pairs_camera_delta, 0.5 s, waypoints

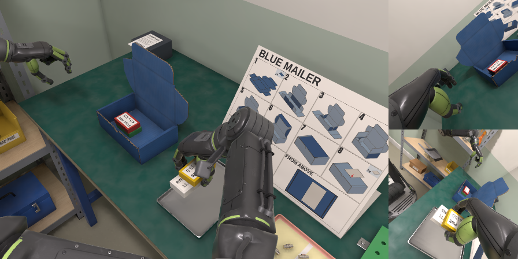R 1 101 735, -2 71 70, -76 -46 45, 42, tips 15 20 124, 24 77 125, 7 76 126, -10 43 56, -22 42 51. L -404 -164 982, 32 54 78, -79 61 -10, 46, tips 15 -16 124, 24 -77 125, 6 -77 125, -10 -40 66, -21 -39 59. Base. Camera 1506, 0 -73 -69

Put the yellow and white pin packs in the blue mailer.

R: position x=-45 y=-34 z=+27 rotation rx=+0.0 ry=+15.1 rz=+14.9 grip=-15 thumb thumb_x=+1 thumb_y=+13 thumb_z=-2 index index_x=-1 index_y=-6 index_z=-1 middle middle_x=+0 middle_y=-7 middle_z=-2 ring ring_x=+0 ring_y=+0 ring_z=+0 little little_x=+1 little_y=-1 little_z=+1 | L: position x=+0 y=+0 z=+0 grip=-1 thumb thumb_x=+1 thumb_y=-1 thumb_z=+1 index index_x=+0 index_y=+0 index_z=-1 middle middle_x=+0 middle_y=+0 middle_z=+0 ring ring_x=+0 ring_y=+0 ring_z=+0 little little_x=+0 little_y=-1 little_z=+0 | base forward=+0 left=+0 turn_left=+0.0
